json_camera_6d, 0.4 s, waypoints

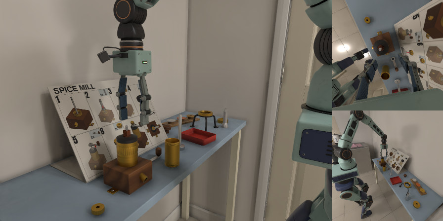R -94 15 664, -1 97 23, -79 -15 60, 74. Base. Camera 357, 1 -97 -23
{"arm": {"position": [-0.094, 0.015, 0.664], "rotation": [-0.615, 0.179, -0.768, -0.789, -0.148, 0.597], "gripper": 0.074}, "base": [0.000, 0.000, 0.000]}

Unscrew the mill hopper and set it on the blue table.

{"arm": {"position": [-0.107, 0.007, 0.630], "rotation": [-0.995, 0.014, -0.094, -0.095, -0.231, 0.968], "gripper": 0.074}, "base": [0.000, 0.000, 0.000]}
